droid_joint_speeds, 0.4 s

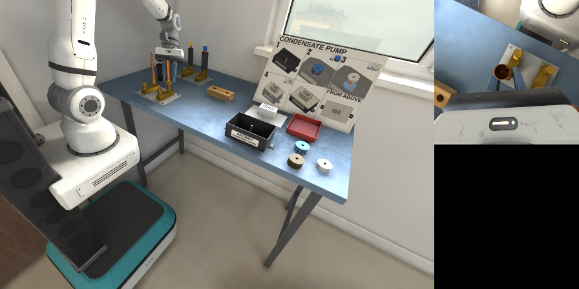R joints -4 15 115 -15 77 -22, 415 -32 876, -42 -28 -87, -55 84 -1, 27. Torso joints 335. Camera -177 -624 1222, 67 36 -64, 54 -84 9

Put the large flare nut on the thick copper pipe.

[-0.01, 0.03, 0.01, 0.00, -0.04, 0.02, 0.78, 0.000]
